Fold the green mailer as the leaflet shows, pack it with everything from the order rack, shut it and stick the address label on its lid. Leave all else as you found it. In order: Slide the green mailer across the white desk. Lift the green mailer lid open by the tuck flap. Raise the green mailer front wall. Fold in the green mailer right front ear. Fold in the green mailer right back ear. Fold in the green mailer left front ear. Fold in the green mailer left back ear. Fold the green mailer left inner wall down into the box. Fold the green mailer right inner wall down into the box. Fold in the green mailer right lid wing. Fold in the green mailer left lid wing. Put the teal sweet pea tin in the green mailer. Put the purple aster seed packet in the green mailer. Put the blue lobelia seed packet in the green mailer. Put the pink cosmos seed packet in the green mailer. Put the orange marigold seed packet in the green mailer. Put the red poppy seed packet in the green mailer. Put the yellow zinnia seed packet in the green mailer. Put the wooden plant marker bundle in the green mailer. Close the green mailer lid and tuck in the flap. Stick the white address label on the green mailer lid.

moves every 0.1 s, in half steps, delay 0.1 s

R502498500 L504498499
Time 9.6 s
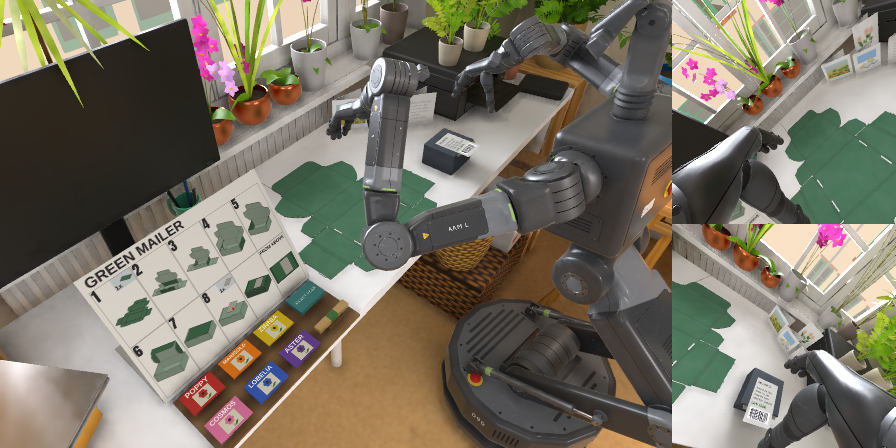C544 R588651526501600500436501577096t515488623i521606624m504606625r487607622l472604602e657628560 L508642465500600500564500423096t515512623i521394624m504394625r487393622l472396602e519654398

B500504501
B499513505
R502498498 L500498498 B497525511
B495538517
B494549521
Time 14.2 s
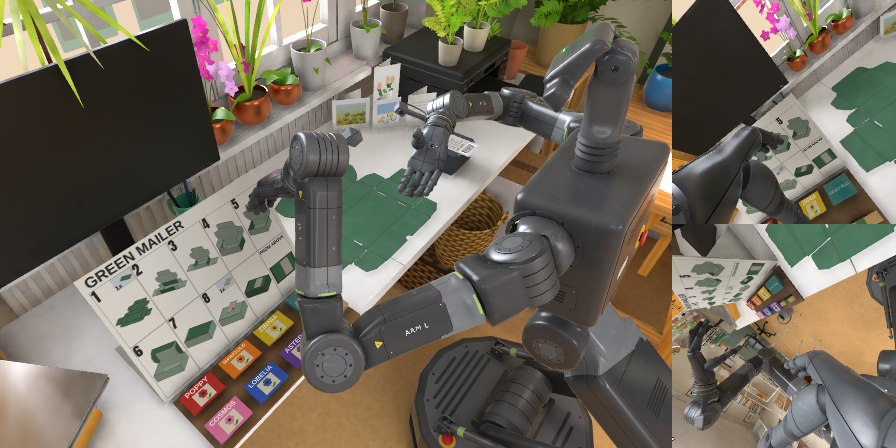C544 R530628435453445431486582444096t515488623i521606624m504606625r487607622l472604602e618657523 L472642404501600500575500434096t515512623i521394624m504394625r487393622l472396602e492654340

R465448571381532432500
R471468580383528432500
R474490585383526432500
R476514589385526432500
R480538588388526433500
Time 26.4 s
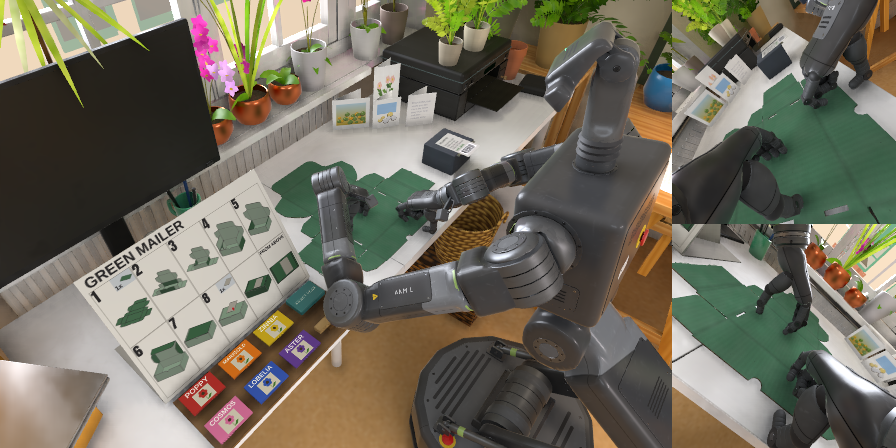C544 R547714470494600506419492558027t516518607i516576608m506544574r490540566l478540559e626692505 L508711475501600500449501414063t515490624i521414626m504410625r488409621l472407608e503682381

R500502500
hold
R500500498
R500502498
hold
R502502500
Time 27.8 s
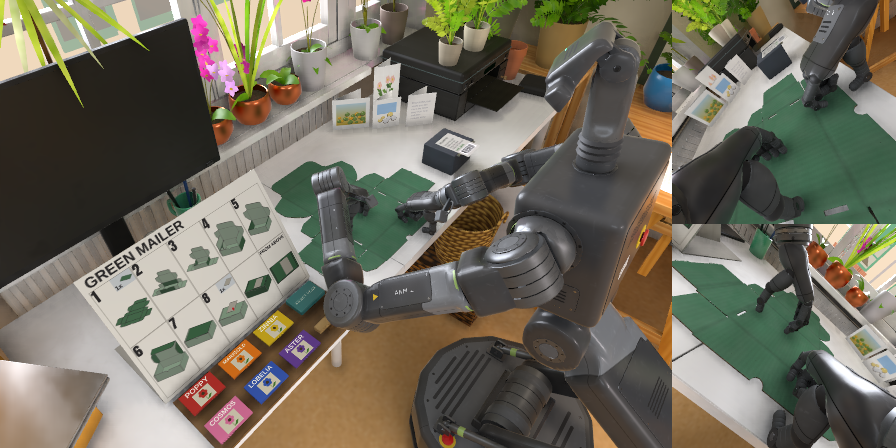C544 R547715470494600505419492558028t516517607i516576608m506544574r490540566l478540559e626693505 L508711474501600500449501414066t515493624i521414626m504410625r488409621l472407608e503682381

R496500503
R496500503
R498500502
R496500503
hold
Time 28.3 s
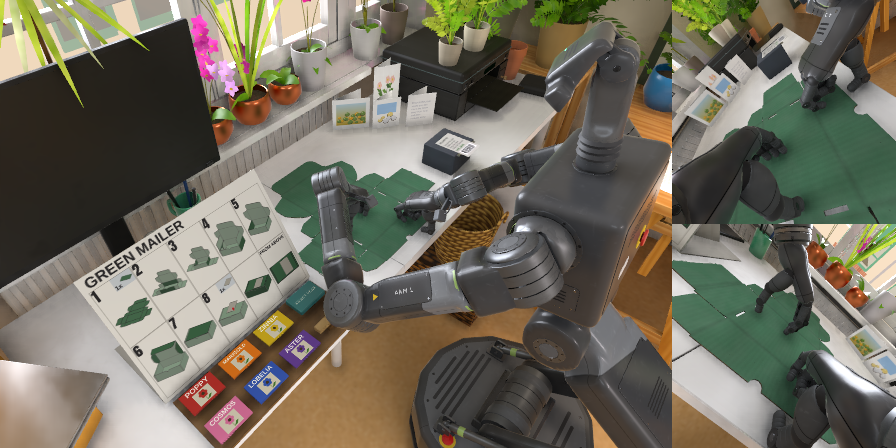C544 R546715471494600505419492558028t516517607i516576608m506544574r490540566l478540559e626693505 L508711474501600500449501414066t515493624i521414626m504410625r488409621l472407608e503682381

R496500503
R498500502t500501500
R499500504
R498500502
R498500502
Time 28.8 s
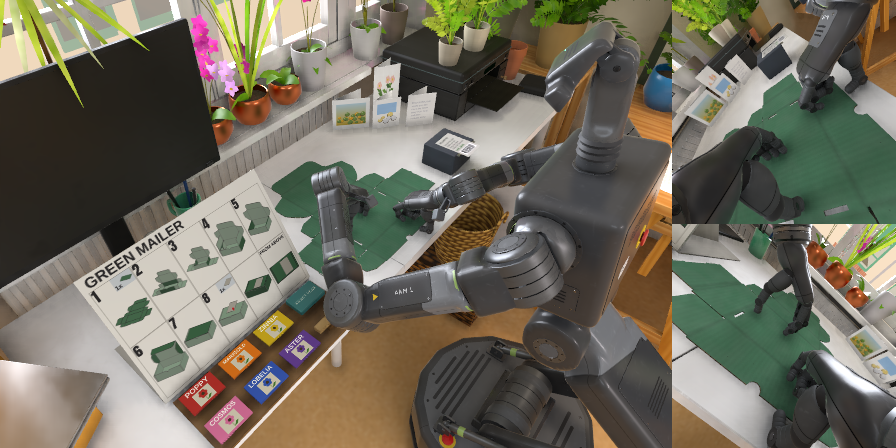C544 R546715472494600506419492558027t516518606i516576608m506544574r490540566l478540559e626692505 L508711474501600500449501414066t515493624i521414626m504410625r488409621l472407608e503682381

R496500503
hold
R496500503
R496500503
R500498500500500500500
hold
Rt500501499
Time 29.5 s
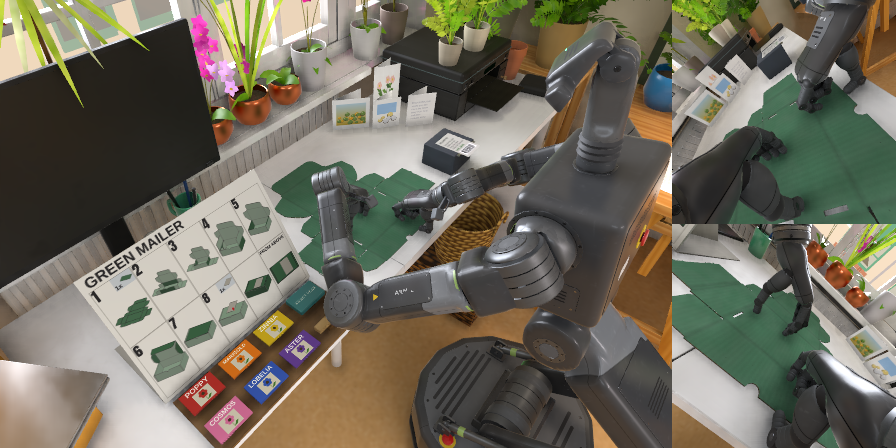C544 R545715472495600505419492558027t516517607i516576608m506544574r490540566l478540559e625692505 L508711474501600500449501414066t515493624i521414626m504410625r488409621l472407608e503682381

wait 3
R498498502
R498496502
R498494502
R498492500
R498492500
R498490500
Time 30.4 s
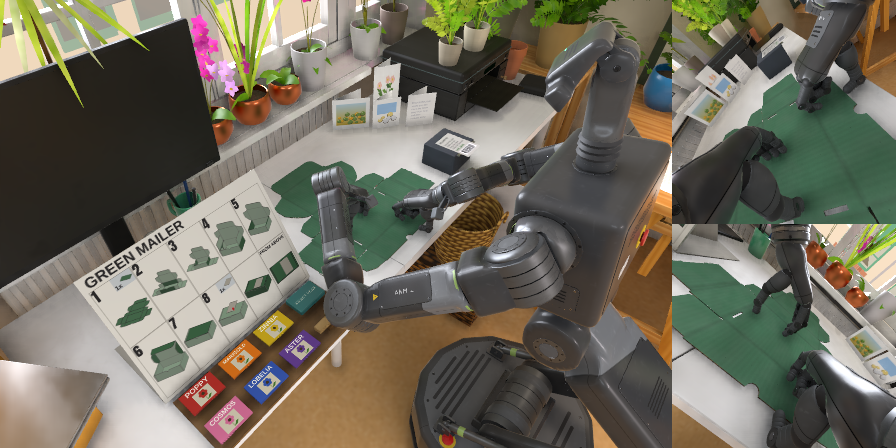C544 R545715472494600505419492558027t516517607i516576608m506544574r490540566l478540559e625692505 L508711474501600500449501414067t515493624i521413626m504410625r488409621l472407608e503682381

R498488500
R498488500
R498488502
R500490500
R500490500t500499500
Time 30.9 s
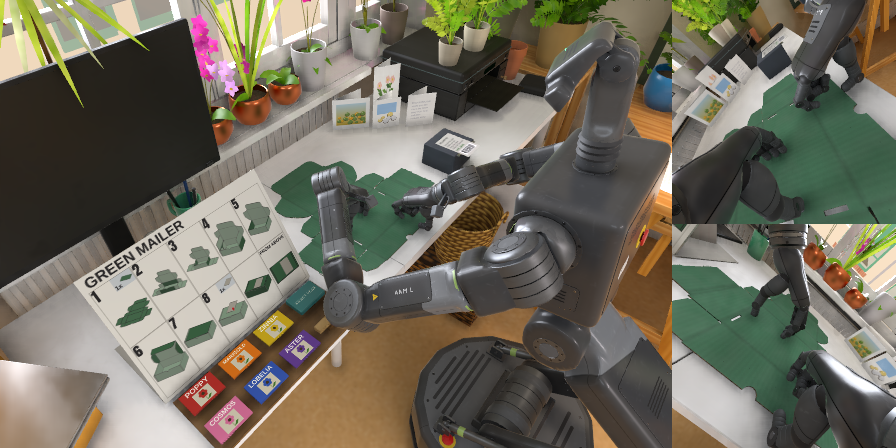C544 R545713472494600505419492558027t516518606i516576608m506544574r490540566l478540559e624692506 L508711475501600500449501414067t515493624i521413626m504410625r488409621l472407608e503682381

R498490500
R498490500
R498490500
R498492500
R498490500
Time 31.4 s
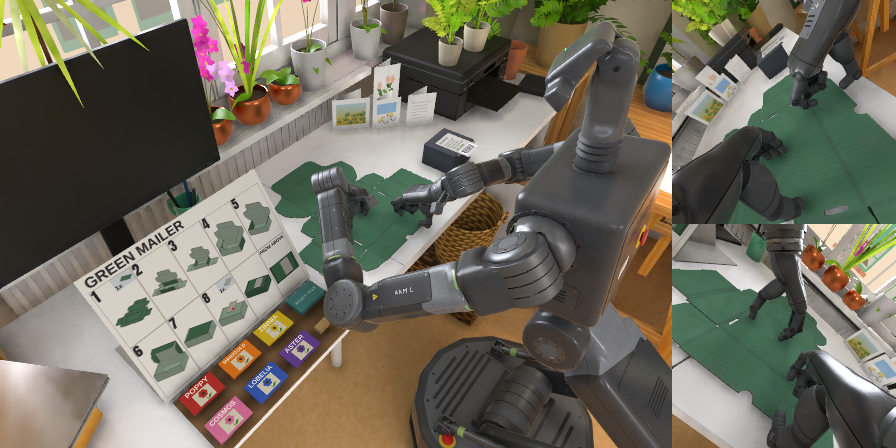C544 R544711473494600505419492558027t516518606i516576608m506544574r490540566l478540559e623691506 L508711475501600500449501414067t515493624i521413626m504410625r488409621l472407608e503682381

R500490502
R500490502
R500492502
R500494500
hold
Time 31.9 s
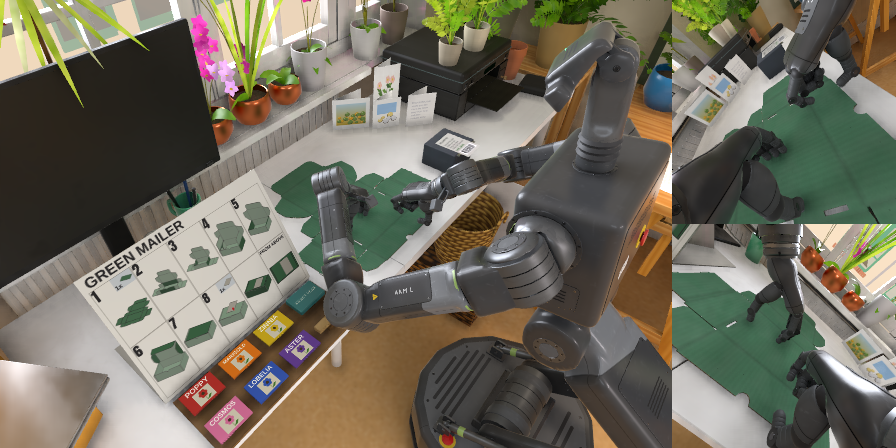C544 R544709473494600506419492558027t516518606i516576608m506544574r490540566l478540559e622690506 L508711475501600500449501414067t515493624i521413626m504410625r488409621l472407608e503682381

hold
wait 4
R498506488500504500500
R498514476500506502500
R496520466500508502500
R499518468500508502500
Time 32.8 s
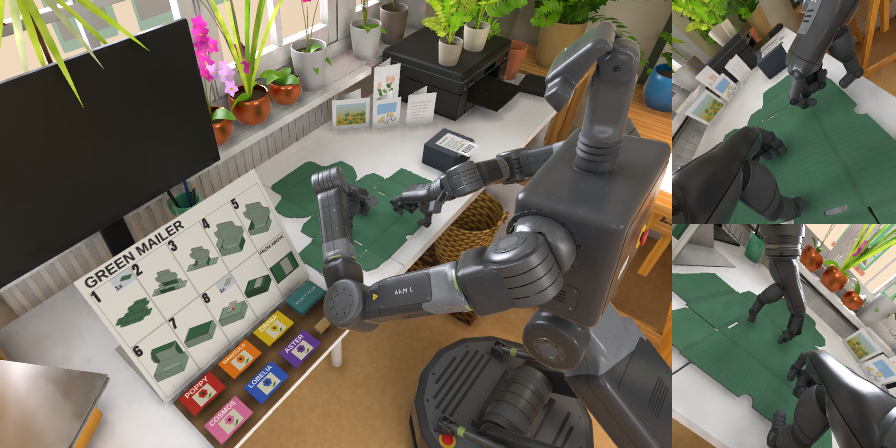C544 R543711471494600506421492560027t516518606i516576608m506544574r490540566l478540559e620693503 L508711475501600500449501414067t515494624i521413626m504410625r488409621l472407608e503682381

R498516478
R499514492
R500514500
R500512502
R500508500
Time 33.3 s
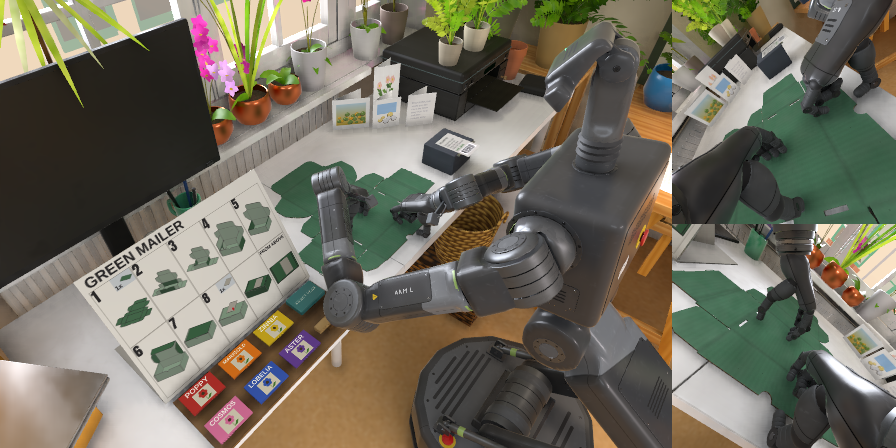C544 R543715467494600506423491563027t516518606i516576608m506544574r490540566l478540559e620695501 L508711475501600500449501414067t515494624i521413626m504410625r488409621l472407608e503682381

hold
hold
hold
R500500502498500500500
R501500504
R501500506
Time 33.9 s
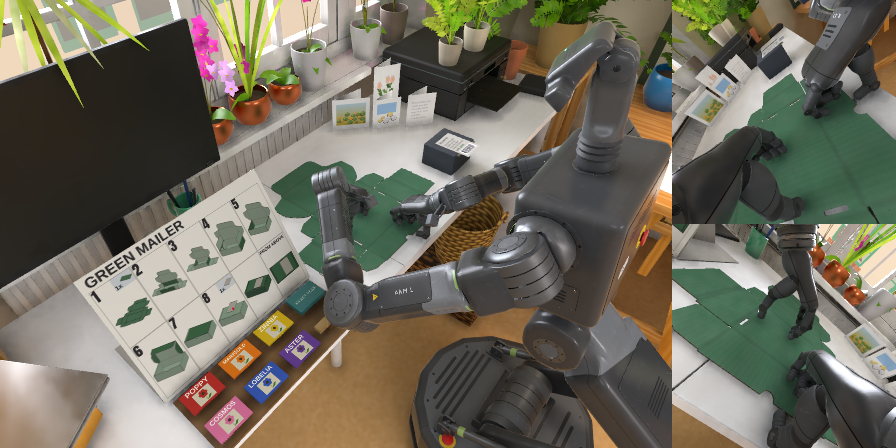C544 R543715467494600505423492563027t516518606i516576608m506544574r490540566l478540559e621695501 L508711474501600500449501414067t515494624i521412626m504410625r488409621l472407608e503682381

R499498504
R498500502
R498500502
R498500500
R498500502
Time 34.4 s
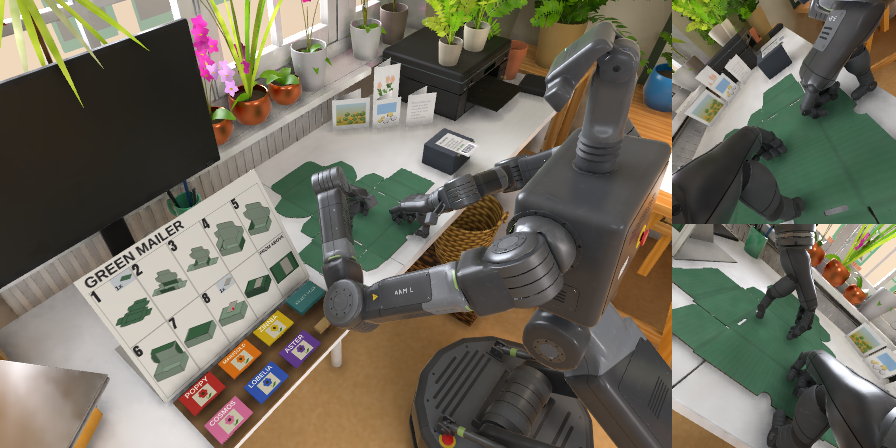C544 R542715468494600505423492563027t516517606i516576608m506544574r490540566l478540559e621695501 L508711474501600500449501414068t515494624i521412626m504410625r488409621l472407608e503682381

R496500503
R496500503500500500500t500500501
hold
R498500502
R498500502
R497500505
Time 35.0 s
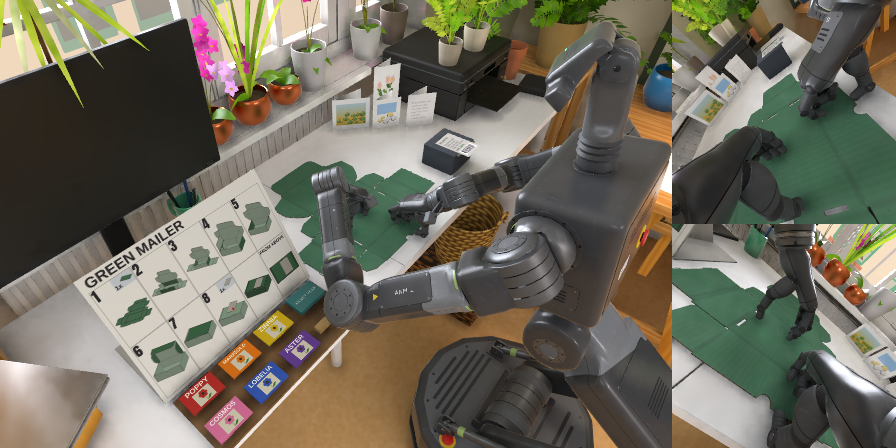C544 R542715469494600505422492563028t516517607i516576608m506544574r490540566l478540559e620694501 L508711474501600500449501414068t515494624i520412626m504410625r488409621l472407608e503682381

Rt499501500
R497500505t499501499
R497500505
R495500505
Rt500502499 L501512496
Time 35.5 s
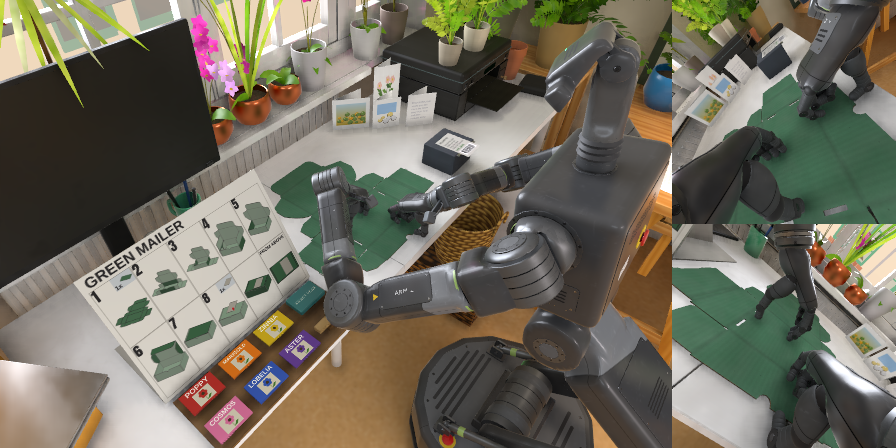C544 R541715469494600505422492563028t516516607i516576608m506544574r490540566l478540559e620694501 L508711474501600500449501414070t515495624i520411626m504410625r488409621l472407608e503682381

R495500505t500502499
hold
R495498505t500502499
hold
R495500505
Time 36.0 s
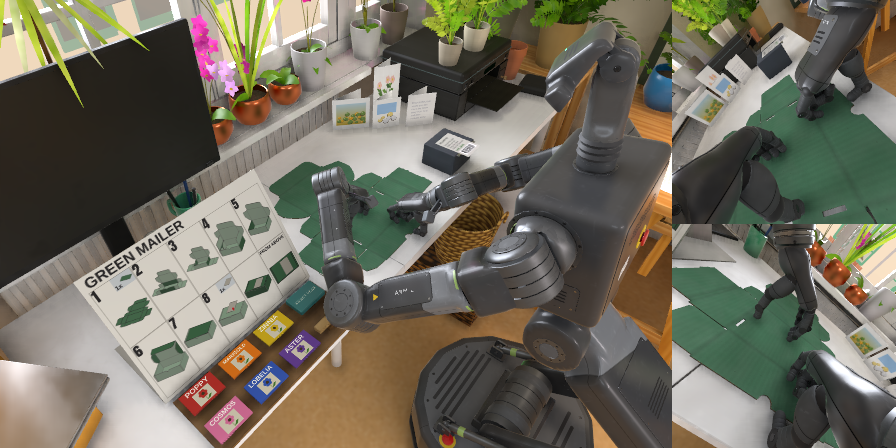C544 R541715470494600505422492563028t516517607i516576608m506544574r490540566l478540559e620694501 L508711474501600500449501414071t514496624i520410626m504410625r488409621l472407608e503682381

R494500503t501502499
hold
R494498503
Rt501503499 L501514496
hold
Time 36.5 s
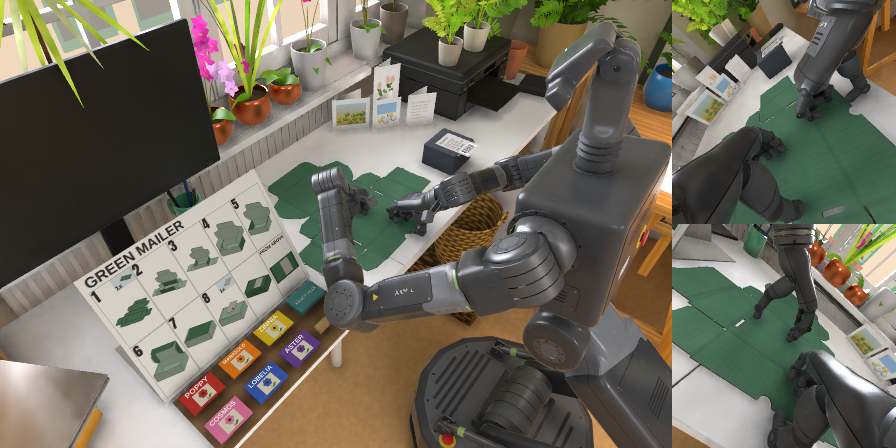C544 R540715470494600505422493563027t516517607i516576608m506544574r490540566l478540559e620694502 L508711474501600500449501414071t514496624i520410626m504410625r488409621l472407608e503682381

hold
Rt501502499
R498498502
hold
R498496500t501502499
R498496500
R498494500
L501512496
R498492500
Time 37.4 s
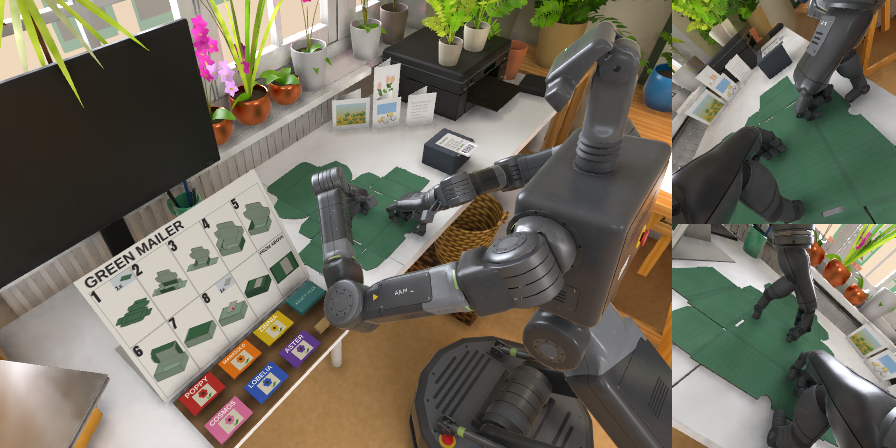C544 R541715470494600505422492563027t516518607i516576608m506544574r490540566l478540559e620694502 L507711475501600500449501414072t514497624i520410626m504410625r488409621l472407608e503682381

R498492500
R498492500
R498492500t501501499
R498492500t500501499
R498492500
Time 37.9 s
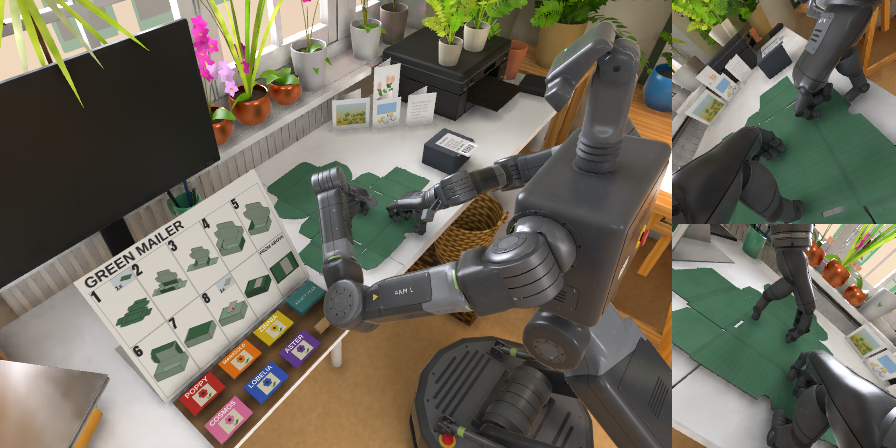C544 R541714470494600505422492563027t517518607i516576608m506544574r490540566l478540559e620694502 L507711475501600500449501414072t514497624i520410626m504410625r488409621l472407608e503682381

R498492500
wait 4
Rt499501499
hold
hold
Rt499500499
R498494500
R498490500
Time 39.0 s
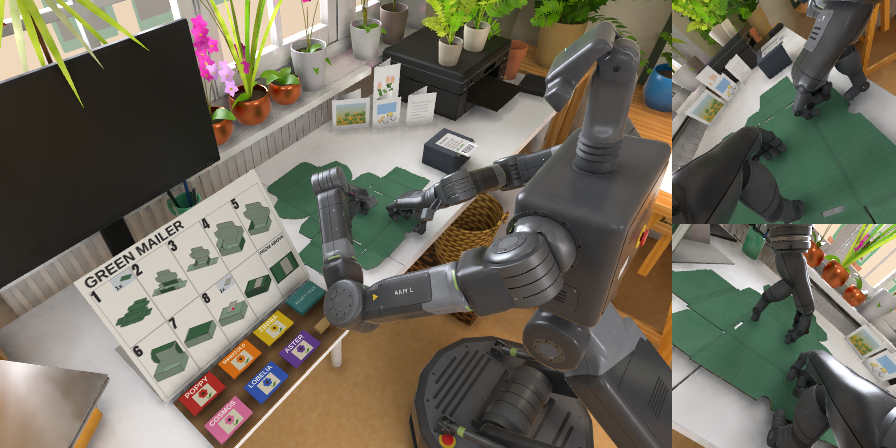C544 R540714470494600505423492563027t516518606i516576608m506544574r490540566l478540559e619694502 L507711475501600500449501414072t514497624i520410626m504410625r488409621l472407608e503682381

R498490502
R498490502
R498492502t500499500
R498490500
R498492500
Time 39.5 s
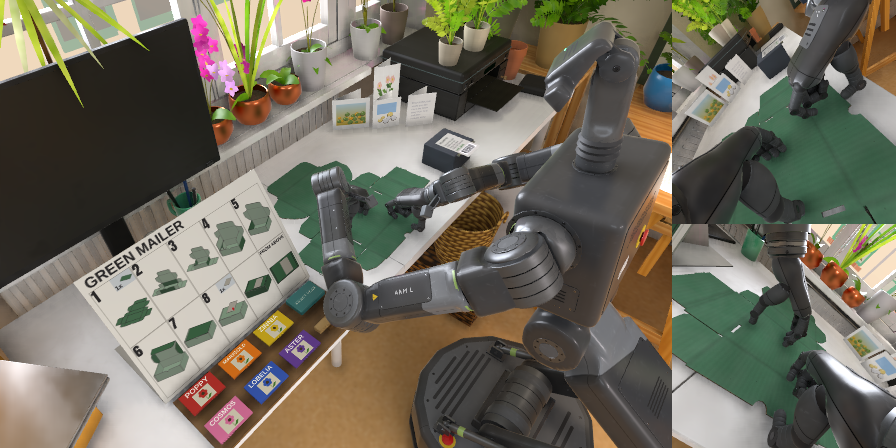C544 R540712471494600505423492563027t516518606i516576608m506544574r490540566l478540559e618693502 L507711475501600500449501414072t515497624i520410626m504410625r488409621l472407608e503682381

R498490502
R498490502
R496490503
R496492503
R496492503
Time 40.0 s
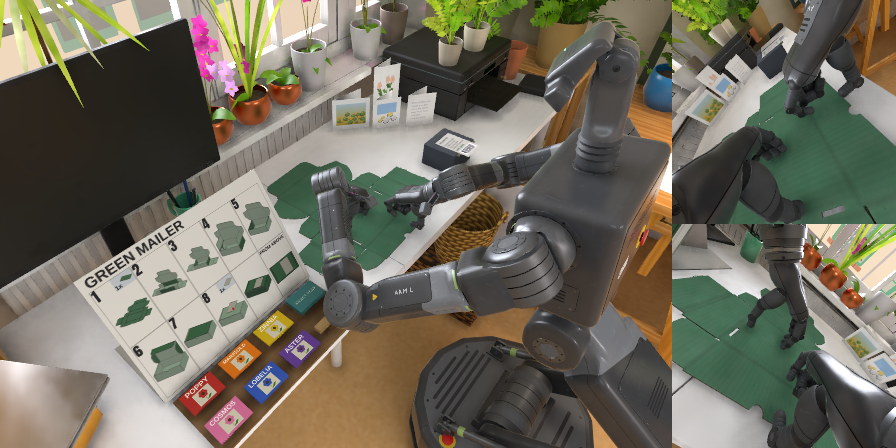C544 R539710471494600505423492563027t516518606i516576608m506544574r490540566l478540559e617692502 L507711475501600500449501414072t514497624i520410626m504410625r488409621l472407608e503682381

R496492503
R496490503
R496490503
R496490503
R494492503
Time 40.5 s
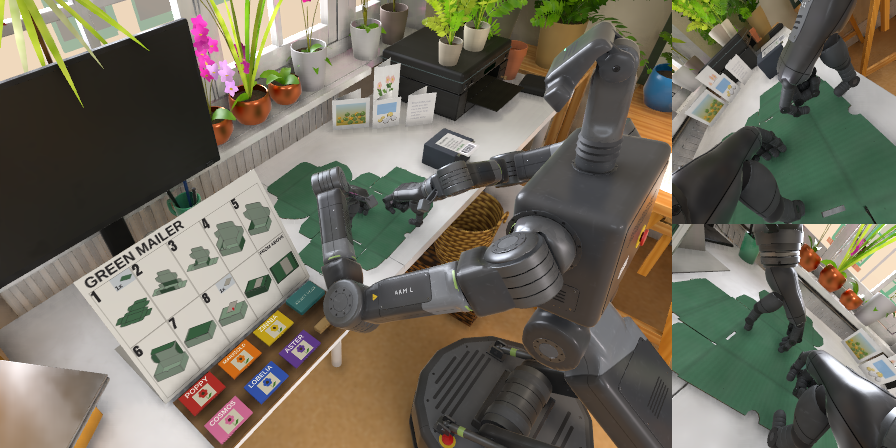C544 R538708472494600505423492563027t516518606i516576608m506544574r490540566l478540559e616692502 L507711475501600500449501414072t514497624i520410626m504410625r488409621l472407608e503682381

R496494503
R496496503
hold
R498498502
hold
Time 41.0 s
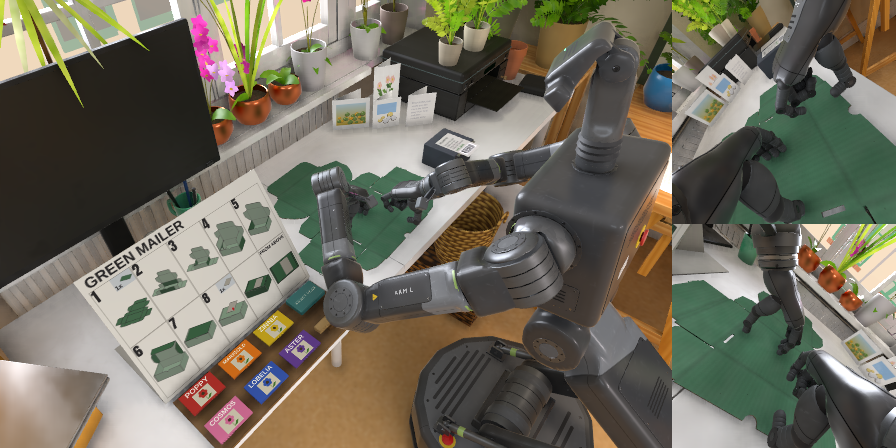C544 R537708473494600505423492563027t516518606i516576608m506544574r490540566l478540559e615691502 L507711475501600500449501414072t514497624i520410626m504410625r488409621l472407608e503682381

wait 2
L503512495
L509512494
L515510491498502500500
L521510490
L522510488498504500500
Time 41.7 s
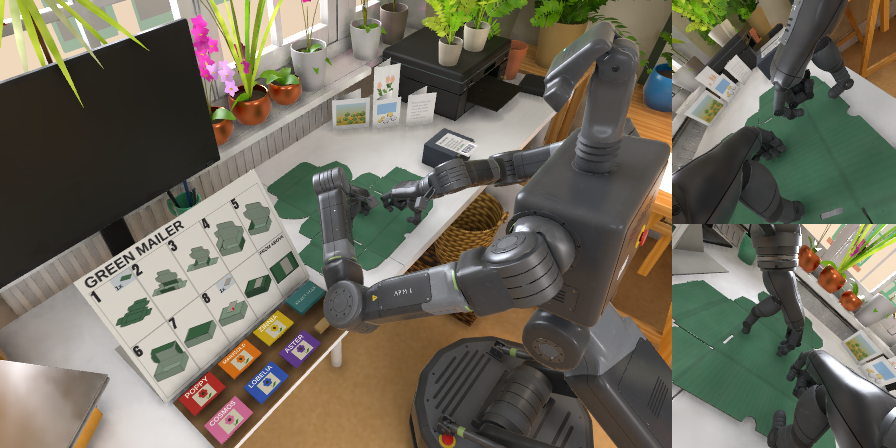C544 R537708473494600505423492563027t516518606i516576608m506544574r490540566l478540559e615691502 L509711474501600500448501414072t514497624i520410626m504410625r488409621l472407608e503683381

L523508490498504500500
L523508490
L523508490498504500500
L523508490i501500500
L523508490498504500500
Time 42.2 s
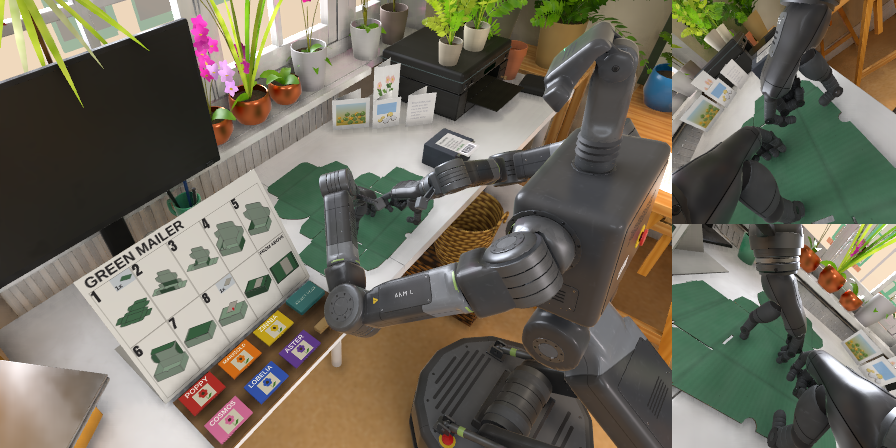C544 R537708473494600505423492563027t516518606i516576608m506544574r490540566l478540559e615691502 L513711473500600501446501416073t514497624i520410626m504410625r488409621l472407608e503684380

L521508492
L515510493
L511508494498502498500
hold
L506508497
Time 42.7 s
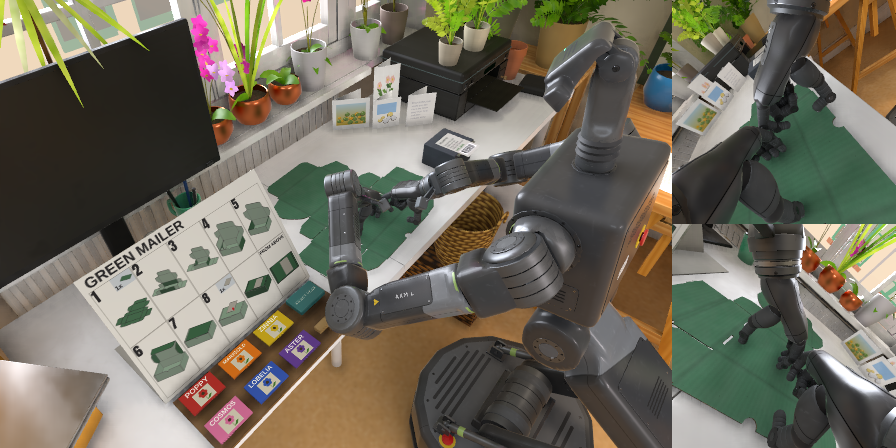C544 R537708473494600505423492563027t516518606i516576608m506544574r490540566l478540559e615691502 L515711472501600501445501416073t513498624i520410626m504410625r488409621l472407608e504684379

hold
hold
R523500502 L504504497
R541500503500502500500 L504498497
R556500505 L504494497m500499501
R556498505 L504492499498502500500t501501501i500498500m500497501r500498500l500499500
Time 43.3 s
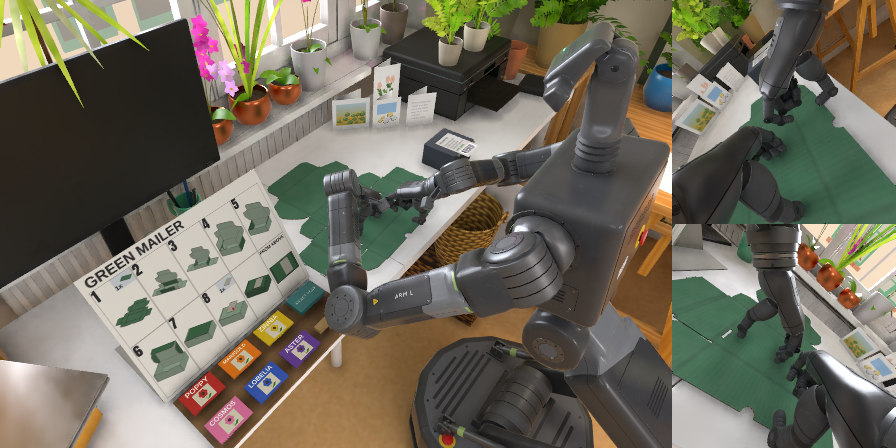C544 R541708473494600505423492563027t516518606i516576608m506544574r490540566l478540559e618692503 L516711472501600500445501416072t515497624i521410626m504410625r488409621l472407608e504684379

R558498505500502500500 L498492502498504502500t500505500i500495500m500495500r500495500l500497499
R560498504 L493494507500506502500t500503500i500497500m500497500r500498500l500498499
R560500504502504500500 L491498510500506500500t500507500i500493500m500493500r500494500l500494497
R556500505 L491498510500504500500t500504500i500497500m500496500r500497500l500497498
R537500502 L491498510500506500500t500507500i500493500m500493500r500492500l500494497
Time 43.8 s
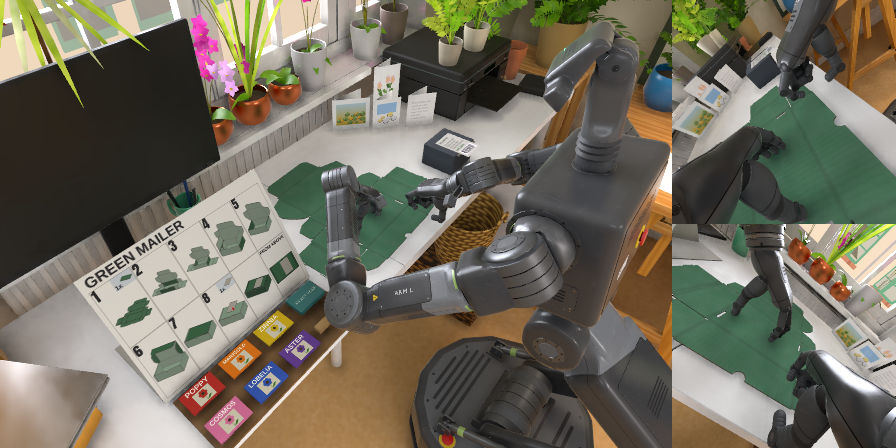C544 R555708475493600506424491565027t516518606i516576608m506544574r490540566l478540559e629693506 L514710473501600499442500419086t515504625i521403626m504403626r488403622l472403606e503683381

L491496508i500496500m501496500r500496500l500498499
L491498508500506500500t500506499i500493499m501493500r500493500l501496498
L493500505t500504499r500495500l500497498
L495504505500504502500l500496498
L498508502l500499500
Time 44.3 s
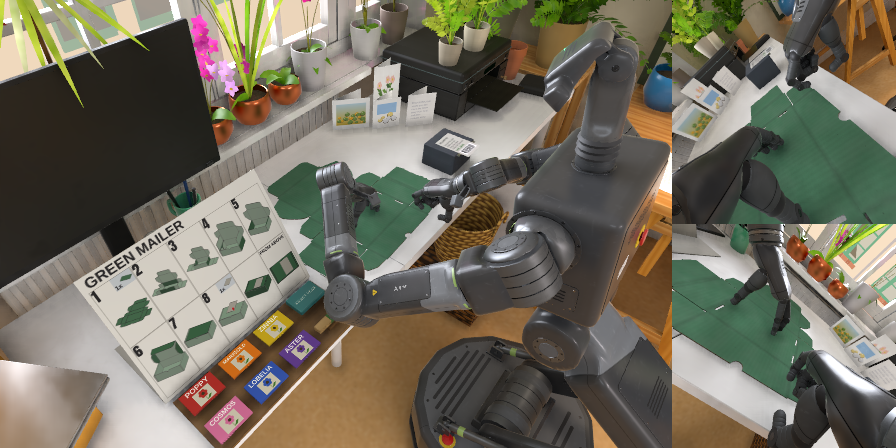C544 R558708475494600506424492565027t516518606i516576608m506544574r490540566l478540559e633693506 L512711475500600499439499421096t515512623i521395624m504394626r488393622l472396602e503682384

L500506500l500499500
hold
Lm499499500
L500504498498500500500m499499500
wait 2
Lm499499500
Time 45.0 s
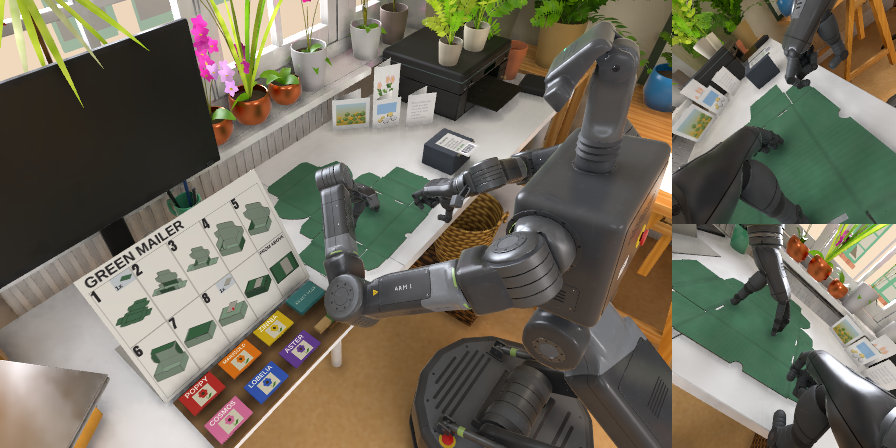C544 R558708475494600506424492565027t516518606i516576608m506544574r490540566l478540559e633693506 L512711475500600500438500421096t515512623i521394624m504394625r488393622l472397603e503682384

L498502498
L498504498
L498504498498498500500
L498506500
hold
L500506498m498500501
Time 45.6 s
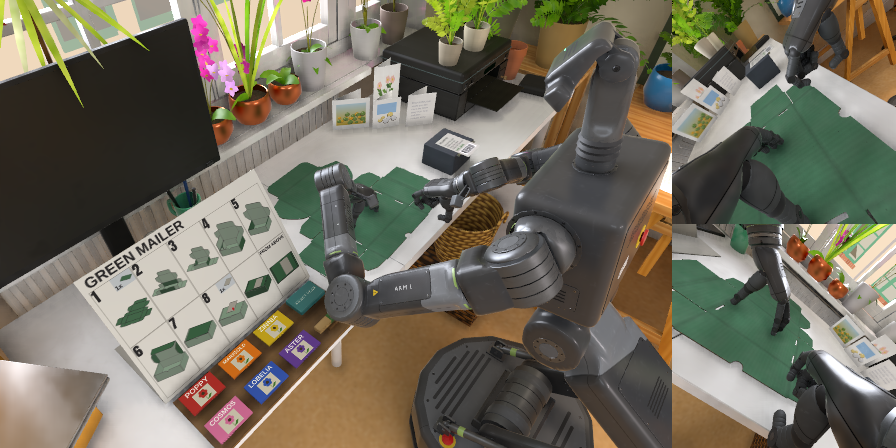C544 R558708475494600506424492565027t516518606i516576608m506544574r490540566l478540559e633693506 L512711476501600500438501421096t515512623i521394624m505393625r488393622l472397603e503682384

Lm498500501
Lm498501501
Lm498501501
R502498500 L500508498
hold
Lm498501501
hold
Lm498502501
hold
L506508497496500503500
L509506494
L513508494496502503500m498502501
L515508491
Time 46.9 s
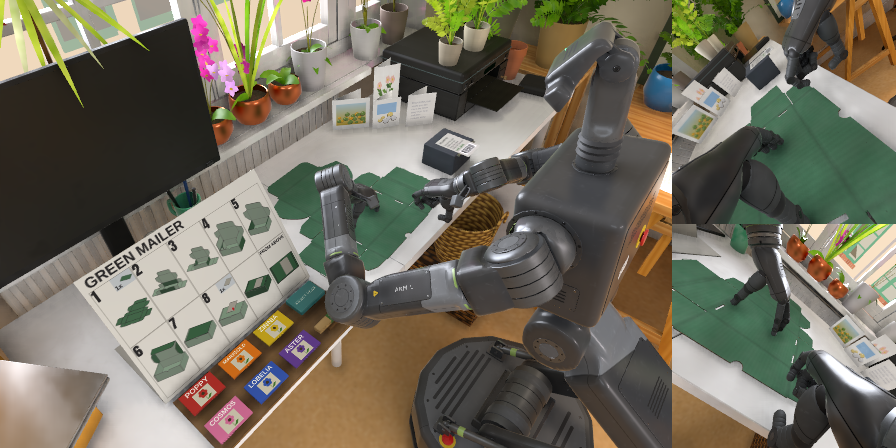C544 R558708475494600506424492565027t516518606i516576608m506544574r490540566l478540559e633693506 L512711475501600501438501421096t515512623i521394624m502394625r488393622l472397603e504683384

L517508491496504501500
L519508491
L519508491m502500500
L519508491494504501500
L517508491m503500501
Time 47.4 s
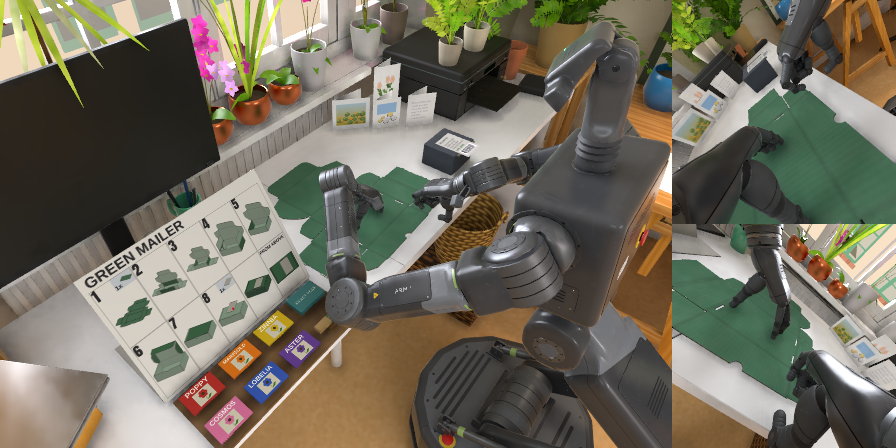C544 R558708475494600506424492565027t516518606i516576608m506544574r490540566l478540559e633693506 L515711474501600501437501422096t515512623i521394624m501394625r487393622l472397603e504683383

L517508491496504501500m504501501
L517508491496504501500
L517508491m505502501
hold
hold
